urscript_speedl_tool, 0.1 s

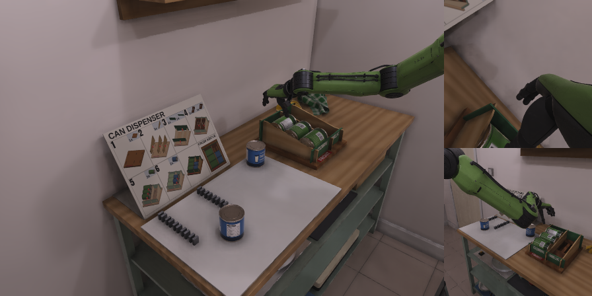R 203 548 1203, 12 90 42, -70 -22 68, 92, tips 15 -7 125, 24 101 125, 6 100 125, -10 40 66. Base. Camera 1541, -1 52 86, 100 2 0

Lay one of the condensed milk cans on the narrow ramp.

speedl(in_tool([0.124, -0.066, 0.063, -0.23, 0.92, 0.25]), a=5)
rq_move(10)
set_thumb([0.000, 0.000, 0.000])
set_index([0.000, 0.000, 0.000])
set_middle([0.000, 0.000, 0.000])
set_ring([0.000, 0.000, 0.000])
set_base([0.000, 0.000, 0.00])
